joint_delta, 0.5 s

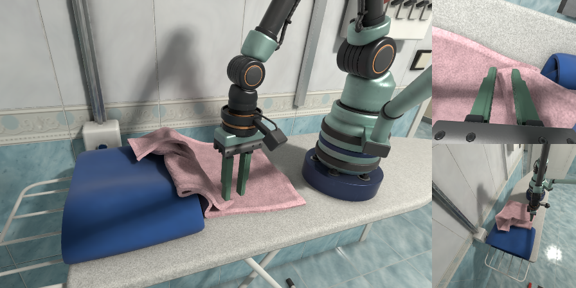R joints -49 18 135 27 84, 195 227 925, 0 0 -100, 57 82 0, 24. Camera 69 610 1244, 36 -81 -47, -90 -43 5

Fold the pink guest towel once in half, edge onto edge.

R578390381731322511
